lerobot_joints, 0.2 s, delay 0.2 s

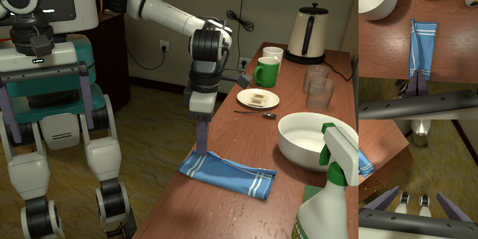R joints 92 11 -79 88 -89 101 -102, 440 3 967, 0 0 -100, 0 -100 0, 128. L joints 55 50 -48 96 70 -105 92, 479 319 854, 0 0 -100, 84 -54 0, 2. Torso joints 329. Camera 1045 34 1315, -80 32 -51, 37 93 0
{"right_j1.pos": 91.6, "right_j2.pos": 10.8, "right_j3.pos": -78.9, "right_j4.pos": 88.2, "right_j5.pos": -88.8, "right_j6.pos": 101.4, "right_j7.pos": -102.3, "right_grip.pos": 100, "left_j1.pos": 55.1, "left_j2.pos": 50.4, "left_j3.pos": -48.3, "left_j4.pos": 95.7, "left_j5.pos": 69.5, "left_j6.pos": -104.7, "left_j7.pos": 91.7, "left_grip.pos": 1, "t1.pos": 329.1}

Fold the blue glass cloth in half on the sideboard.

{"right_j1.pos": 91.5, "right_j2.pos": 10.8, "right_j3.pos": -79.0, "right_j4.pos": 88.2, "right_j5.pos": -88.9, "right_j6.pos": 101.3, "right_j7.pos": -102.3, "right_grip.pos": 100, "left_j1.pos": 67.3, "left_j2.pos": 43.7, "left_j3.pos": -55.3, "left_j4.pos": 83.0, "left_j5.pos": 71.2, "left_j6.pos": -105.7, "left_j7.pos": 97.1, "left_grip.pos": 2, "t1.pos": 329.8}
